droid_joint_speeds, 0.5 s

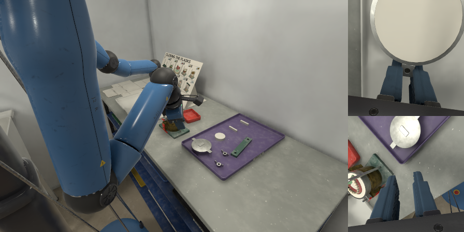R joints -20 -15 131 0 -92 -115, 399 -100 189, 39 14 -91, -63 -67 -38, 24. L joints 13 37 41 0 -79 67, 617 337 54, 0 0 -100, -98 19 0, 16. Torso joints 842. Base. Camera -2 -529 580, 56 65 -52, 73 -68 -6

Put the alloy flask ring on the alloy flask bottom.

[0.00, 0.00, 0.00, 0.00, 0.00, 0.00, 0.75, -0.05, -0.68, 1.23, 0.01, -0.12, -0.40, 1.00, 0.000, 0.000, 0.000, 0.000]
